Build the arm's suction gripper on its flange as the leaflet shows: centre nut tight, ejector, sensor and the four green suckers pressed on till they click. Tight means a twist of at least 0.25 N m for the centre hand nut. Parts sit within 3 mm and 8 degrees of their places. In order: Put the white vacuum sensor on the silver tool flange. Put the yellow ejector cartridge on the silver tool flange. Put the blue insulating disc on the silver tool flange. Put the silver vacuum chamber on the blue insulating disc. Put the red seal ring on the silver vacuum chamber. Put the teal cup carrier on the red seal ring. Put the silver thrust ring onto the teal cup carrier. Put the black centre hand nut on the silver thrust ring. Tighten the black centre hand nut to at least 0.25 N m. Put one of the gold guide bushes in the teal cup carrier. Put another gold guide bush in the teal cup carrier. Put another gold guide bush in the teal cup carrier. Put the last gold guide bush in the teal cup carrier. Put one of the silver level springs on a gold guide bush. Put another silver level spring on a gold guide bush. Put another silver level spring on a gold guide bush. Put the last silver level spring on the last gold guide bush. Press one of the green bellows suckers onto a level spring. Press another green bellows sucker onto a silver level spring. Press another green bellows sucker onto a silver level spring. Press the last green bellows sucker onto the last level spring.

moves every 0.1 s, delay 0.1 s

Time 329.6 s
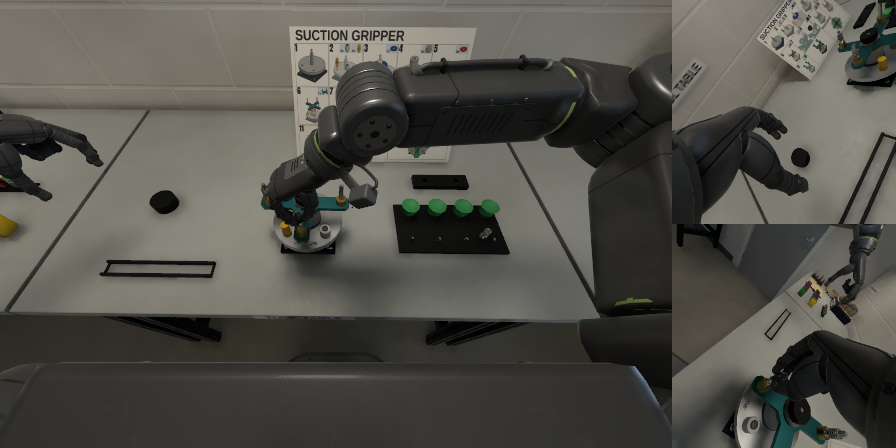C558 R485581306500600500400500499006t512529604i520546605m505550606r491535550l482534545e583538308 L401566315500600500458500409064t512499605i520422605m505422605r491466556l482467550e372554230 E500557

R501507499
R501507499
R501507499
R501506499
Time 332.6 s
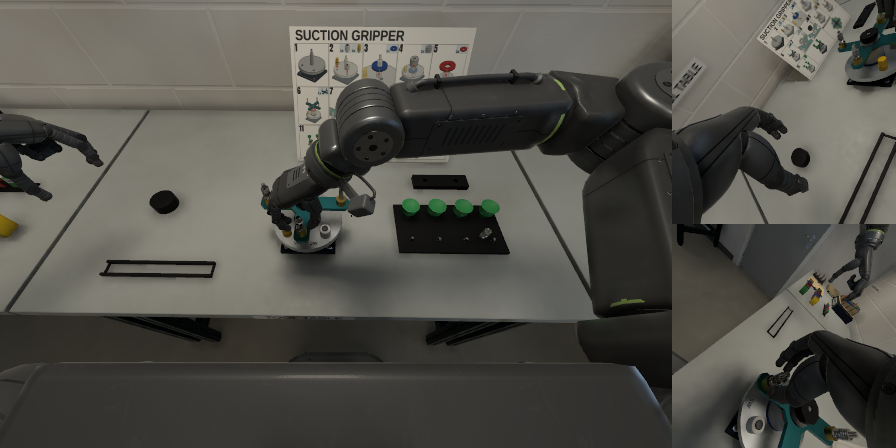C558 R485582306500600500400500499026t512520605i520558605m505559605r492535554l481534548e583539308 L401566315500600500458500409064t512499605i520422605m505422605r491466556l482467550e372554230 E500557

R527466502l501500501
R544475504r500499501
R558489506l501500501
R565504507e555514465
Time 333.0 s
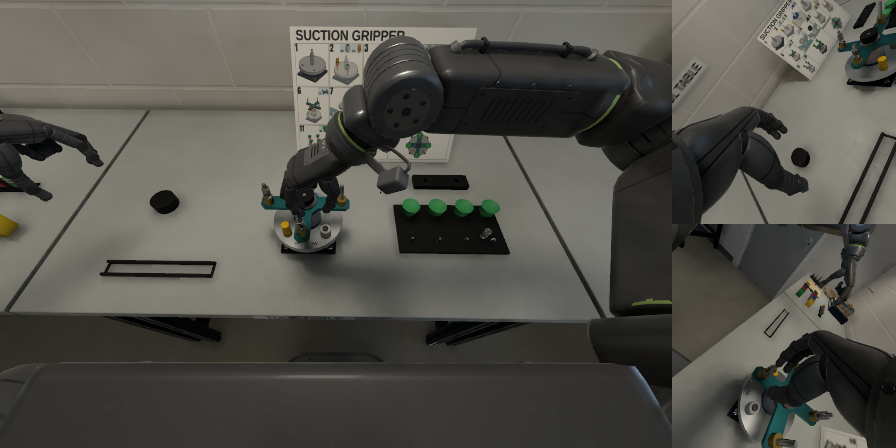C558 R497574308500600500400500499026t512520605i520558605m505559605r492534555l482534549e594537303 L401566315500600500458500409064t512499605i520422605m505422605r491466556l482467550e373554230 E500557

R568514508e556517459
R568520508l500499501e553519455
R567523507e547519453
R567524507e542517451
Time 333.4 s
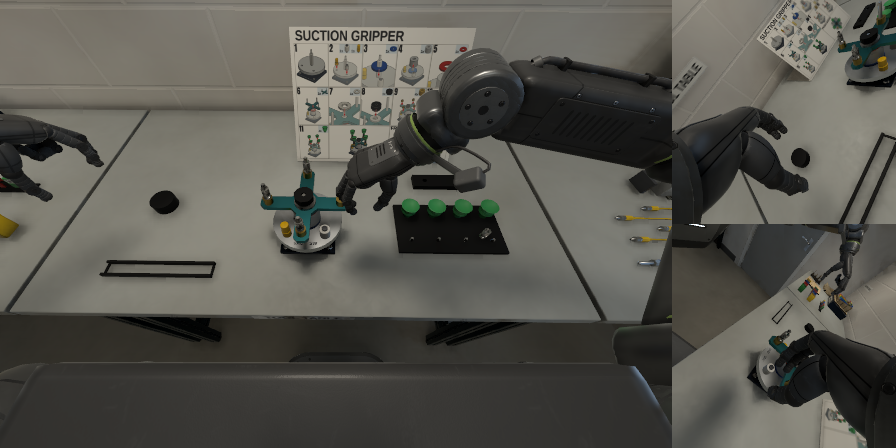C558 R518580311499600500400499499026t512520605i520558605m505559605r492534555l482533550e611544289 L401566315500600500458500409064t512499605i520422605m505422605r491466556l482467550e372554230 E500557

R567525507e537515450
R568525508e532512450
R568525508
R568525507499501499500
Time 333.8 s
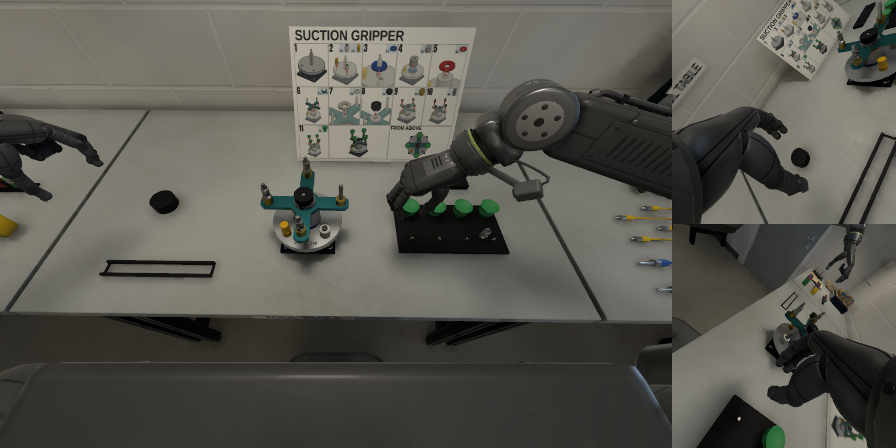C558 R539587314499600500400499499026t512520605i520558605m505559605r492534555l482533550e622548273 L401566315500600500458500409064t512499605i520422605m505422605r491466556l482467550e372554230 E500557

R567525507
R567525507
R567525507
R567525507
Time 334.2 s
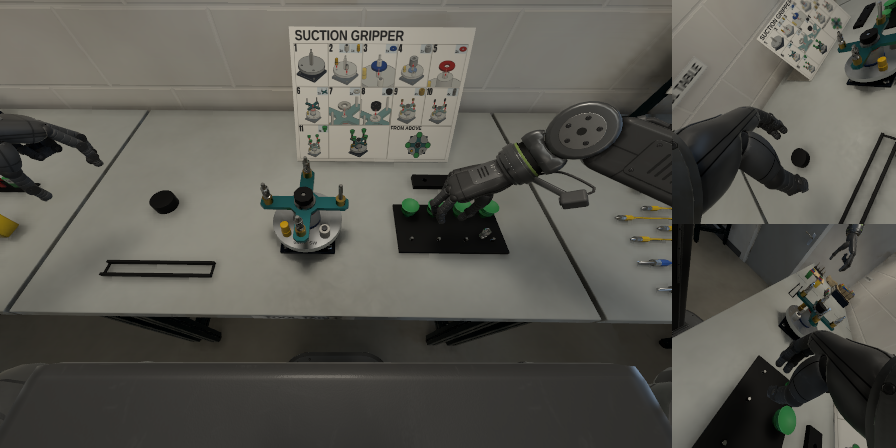C558 R560595317499600500400499500026t512520605i520558605m505559605r492534555l482533550e627550260 L401566315500600500458500409064t512499605i520422605m505422605r491466556l482467550e372554230 E500557

R566525507
R558524506
R547523505
R531519503
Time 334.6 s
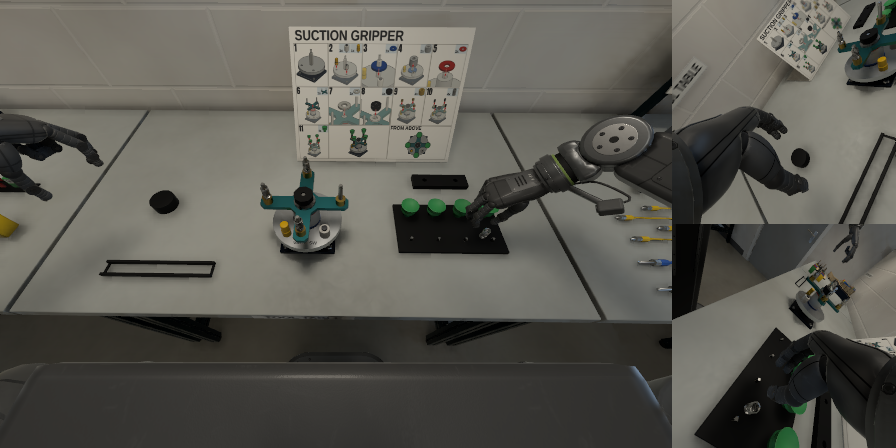C558 R579603319499600500400499500026t512520605i520558605m505559605r492534555l482533550e629550254 L401566315500600500458500409064t512499605i520422605m505422605r491466556l482467550e372554230 E500557

R517514501
R507509500
R503506499
R501503499500500500500
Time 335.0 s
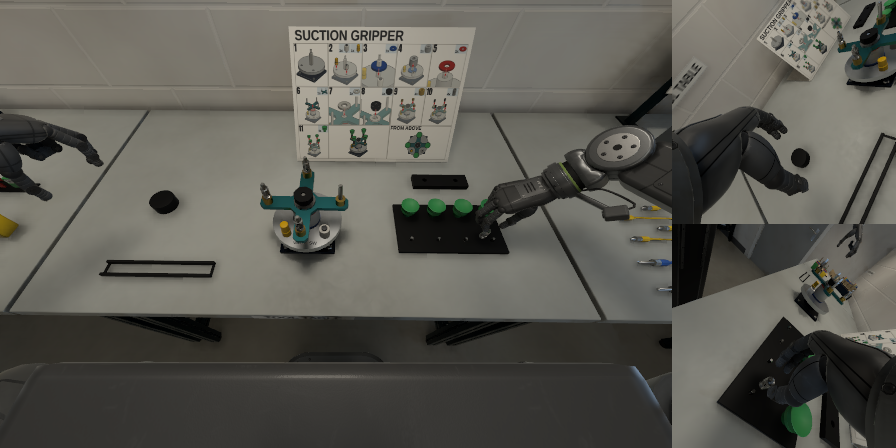C558 R583607320500600500400500500026t512520605i520558605m505559605r492534555l482533550e629551254 L401566315500600500458500409064t512499605i520422605m505422605r491466556l482467550e372554230 E500557

hold
hold
R500500499
hold
hold
R499500499
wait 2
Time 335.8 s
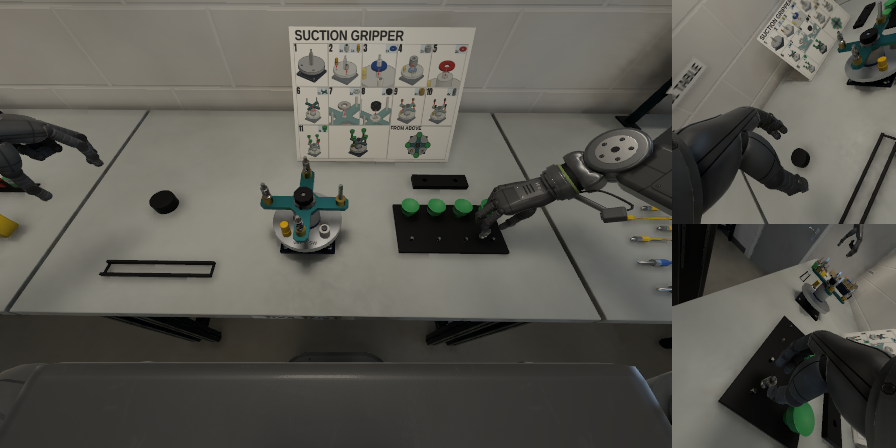C558 R583607320500600499400500500026t512520605i520558605m505559605r492534555l482533550e629551254 L401566315500600500458500409064t512499605i520422605m505422605r491466556l482467550e372554230 E500557

hold
R500507500501500500500
R500514500501499500500
R500517500
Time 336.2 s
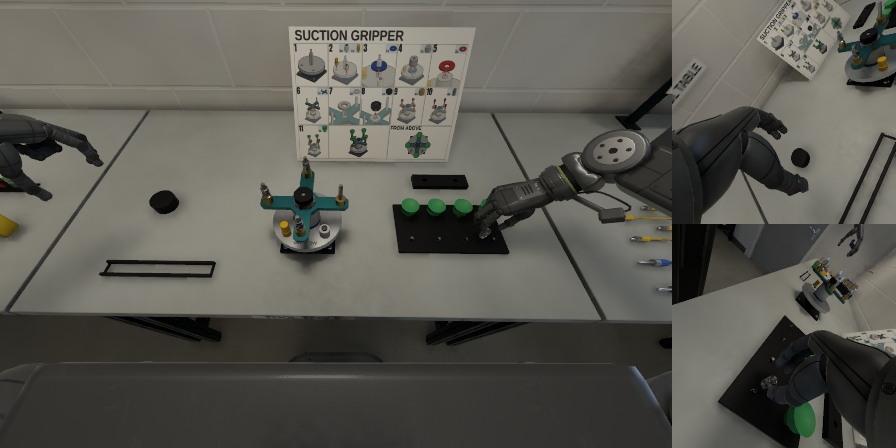C558 R583609320500600500400500500026t512520605i520558605m505559605r492534555l482533550e629551254 L401566315500600500458500409064t512499605i520422605m505422605r491466556l482467550e372554230 E500557

R500515499
R500510499
hold
hold
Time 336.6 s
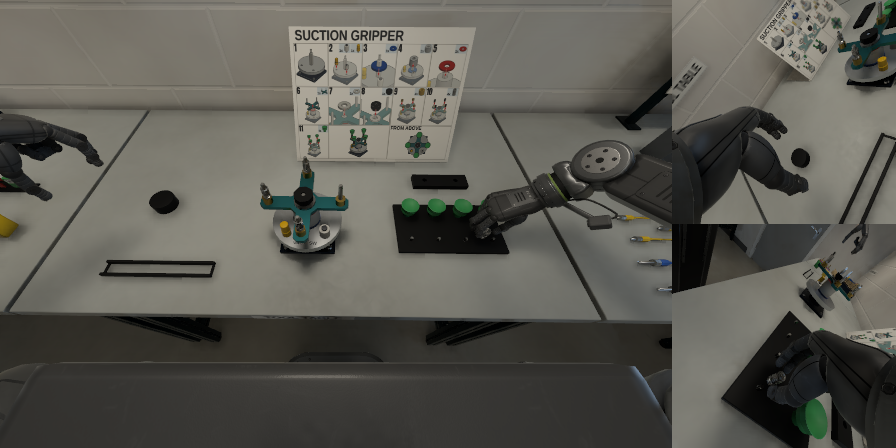C558 R583613320500600500400500499026t512520605i520558605m505559605r492534555l482533550e628552255 L401566315500600500458500409064t512499605i520422605m505422605r491466556l482467550e372554230 E500557

hold
R500500499
hold
Rt500506500i500495500m500495500
hold
Rt500506500i500495500m500495500
Rt500505500i500495500m500495500
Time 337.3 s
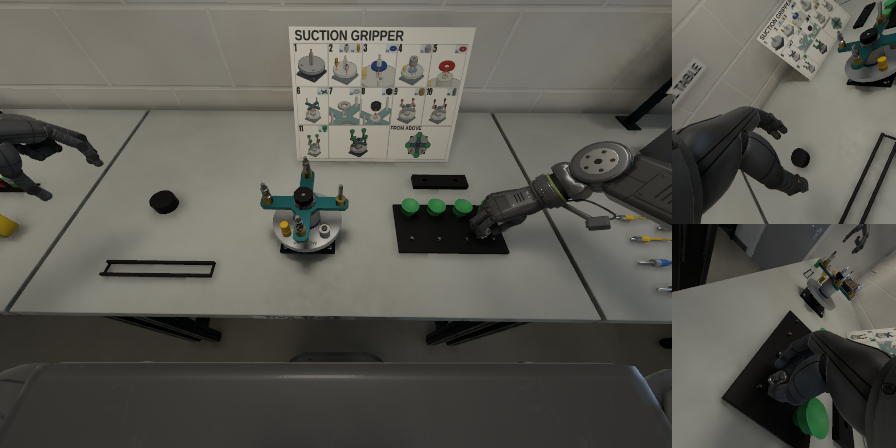C558 R583613320500600500400500499017t512525605i520554605m505555605r492534555l482533550e628552255 L401566315500600500458500409064t512499605i520422605m505422605r491466556l482467550e372554230 E500557

Rt500505500i500495500m500495500
Rt500505500i500495500m500495500
Rt500506500i500495500m500495500
Rt500503499i499499500m500499500
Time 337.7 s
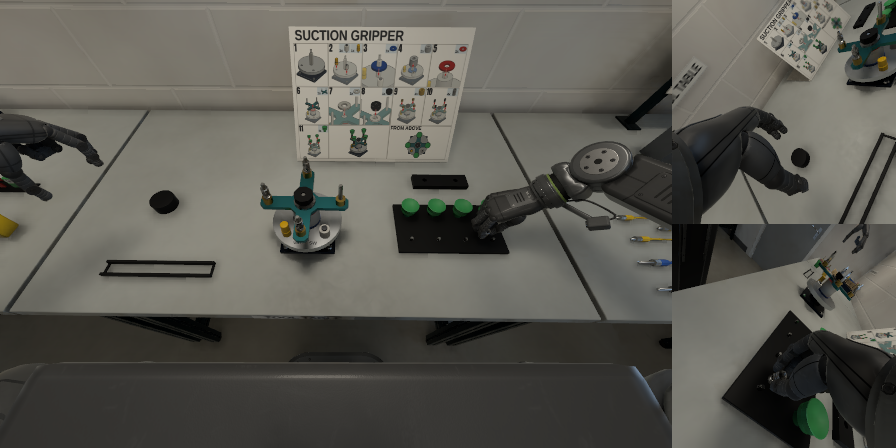C558 R583613320500600500400500499009t512529605i520550606m505550606r492534555l482533550e628552255 L401566315500600500458500409064t512499605i520422605m505422605r491466556l482467550e372554230 E500557

Rt501508497i499497498m500498498r500500499l500500499
Rm500498498r500500497l501500498
Rt501509497i499495498m500495498
Rt501508498i499495499l501500498
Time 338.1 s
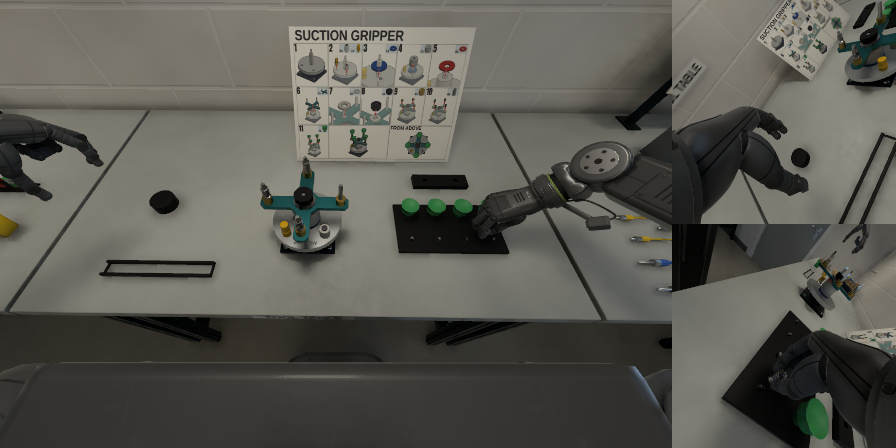C558 R583613320500600500400500499007t513530604i520550605m505550605r492534554l482533549e628552255 L401566315500600500458500409064t512499605i520422605m505422605r491466556l482467550e372554230 E500557

R500497499r500500498l500500498
R500494499
R497487499
R492479500500501500500r500501498l500501499
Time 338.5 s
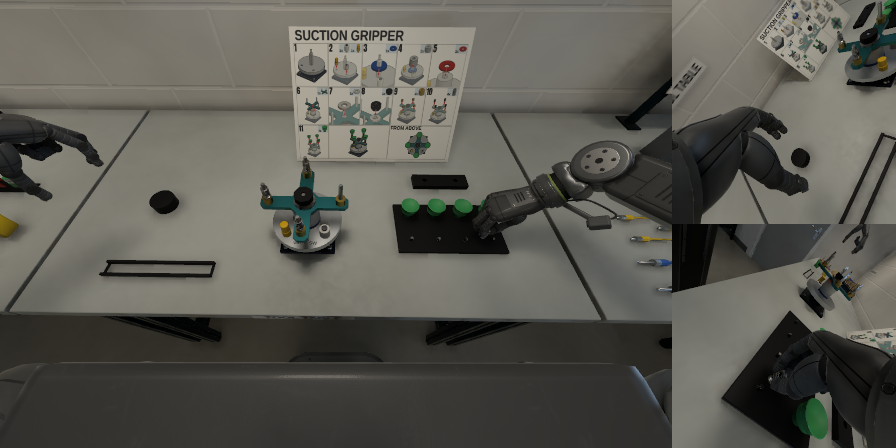C558 R583612320500600500400500499007t513530605i520549606m505549605r492534551l482533546e628552255 L401566315500600500458500409064t512499605i520422605m505422605r491466556l482467550e372554230 E500557

R480472500500502500500
R465468501500504500500
R451467502500505500500e497494516
R442467502500505500500
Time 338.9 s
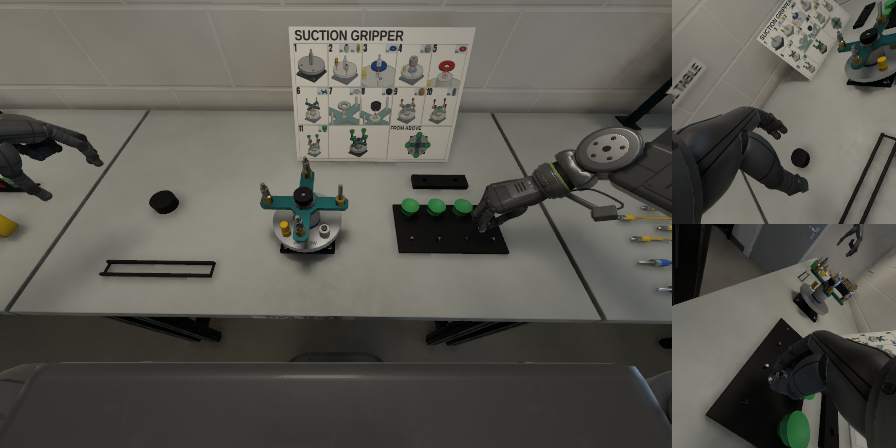C558 R576604321500600500400500502007t513530605i520549606m505549605r492534550l482534546e628551257 L401566315500600500458500409064t512499605i520422605m505422605r491466556l482467550e372554230 E500557

R438469503500506500500
R437470502500506500500
R436470502501506501500
R436470502501506501500e484492540
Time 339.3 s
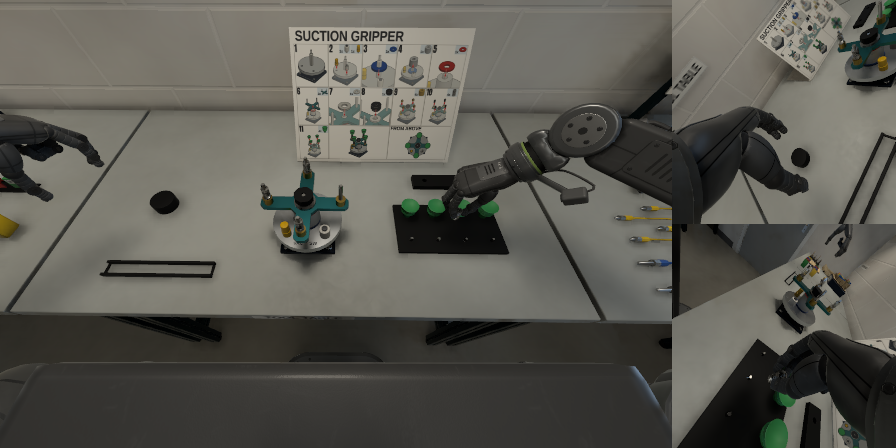C558 R556594322501600500400501509007t513530605i520549606m505549605r492535550l482534546e625550267 L401566315500600500458500409064t512499605i520422605m505422605r491466556l482467550e372554230 E500557

R435470502501507501500e479489543
R436471502500507501500e476487544
R436471502500507501500e470484546
R436471502500506501500
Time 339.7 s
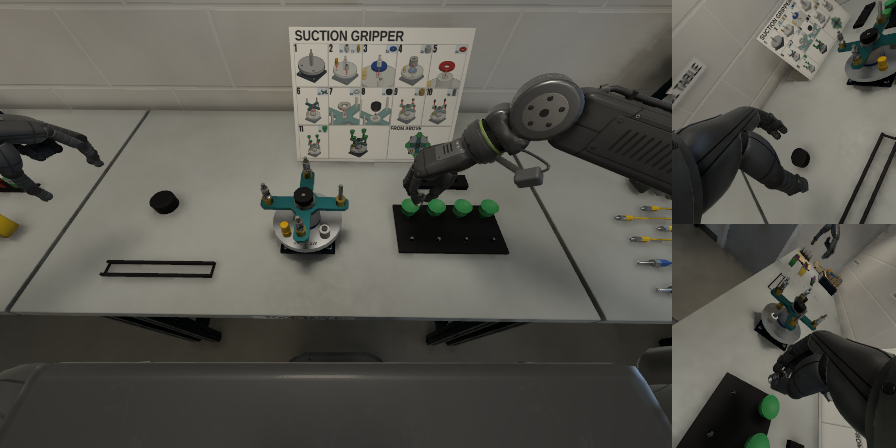C558 R535585323501600500401501516007t513530605i520549606m505549605r492534550l482534546e617546281 L401566315500600500458500409064t512499605i520422605m505422605r491466556l482467550e372554230 E500557

R436471502500506501500
R436471502501506501500
R441476501501505501500
R450483501501504501500
